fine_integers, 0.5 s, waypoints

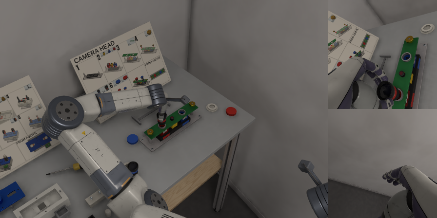R 519 42 274, 0 0 -100, 100 0 0, 96, tips 15 -12 123, 21 106 124, 4 106 125, -13 107 122, -28 104 102. L 251 665 131, 0 0 -100, -38 -93 0, 32, tips 15 -22 124, 24 -69 125, 6 -69 125, -10 -43 56, -22 -42 51. Base. Camera -17 -206 1097, 21 67 -72, 95 -30 0
51916,4210,27427,-22221,-22201,4,9600,1496,-1195,12309,2111,10564,12424,395,10617,12530,-1254,10667,12163,-2810,10437,10222,25099,66532,13061,30828,-6017,69,3209,1524,-2185,12421,2392,-6864,12538,576,-6925,12515,-1007,-4339,5556,-2186,-4173,5100,0,0,0

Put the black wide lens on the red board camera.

51919,4206,27429,-22220,-22201,4,9600,1493,-1192,12310,2112,10562,12425,393,10616,12531,-1256,10666,12164,-2811,10436,10223,25191,66538,12147,30838,-6019,-68,1710,1716,-4270,11908,2254,-5799,12251,631,-5976,12196,-1020,-4370,5529,-2146,-4172,5104,-9,-7,3
